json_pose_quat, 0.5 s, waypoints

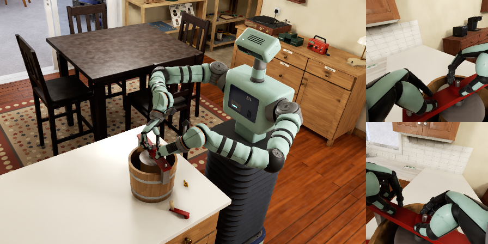R 591 -5 231, 7 57 -82, 99 -12 0, 22, tips 16 22 104, 20 52 105, 4 60 106. L 598 61 234, -6 -54 -84, -99 12 0, 3, tips 13 -27 104, 13 -48 106, 5 -37 62. Base. Camera 1201 908 1087, -53 -64 -55, -80 60 7
{"right": {"position": [0.591, -0.005, 0.231], "rotation": [0.198, -0.713, -0.634, -0.226], "gripper": 0.022, "thumb": [0.016, 0.022, 0.104], "index": [0.020, 0.052, 0.105], "middle": [0.004, 0.060, 0.106]}, "left": {"position": [0.598, 0.061, 0.234], "rotation": [0.212, 0.636, -0.717, 0.191], "gripper": 0.003, "thumb": [0.013, -0.027, 0.104], "index": [0.013, -0.048, 0.106], "middle": [0.005, -0.037, 0.062]}, "base": [0.000, 0.000, 0.000]}

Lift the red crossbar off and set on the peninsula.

{"right": {"position": [0.590, -0.004, 0.232], "rotation": [0.203, -0.710, -0.637, -0.222], "gripper": 0.036, "thumb": [0.014, 0.013, 0.104], "index": [0.020, 0.063, 0.105], "middle": [0.004, 0.068, 0.106]}, "left": {"position": [0.599, 0.062, 0.235], "rotation": [0.212, 0.637, -0.716, 0.190], "gripper": 0.040, "thumb": [0.013, -0.003, 0.105], "index": [0.013, -0.076, 0.106]}}
